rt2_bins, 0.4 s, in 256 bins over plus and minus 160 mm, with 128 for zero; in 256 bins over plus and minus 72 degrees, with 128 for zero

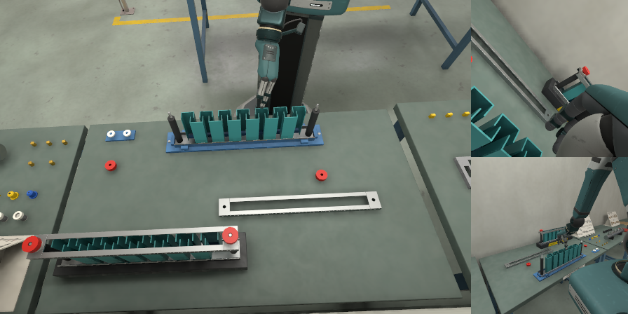R 515 30 195, 12 -16 -98, 96 27 7, 47, tips 15 8 127, 17 87 128, 4 55 109. Base. Camera 1047 154 773, -47 -19 -86, -32 95 -4

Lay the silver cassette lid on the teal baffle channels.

0 128 128 128 128 128 128 0 128 124 127 130 134 127 129 146 131 128 128 128
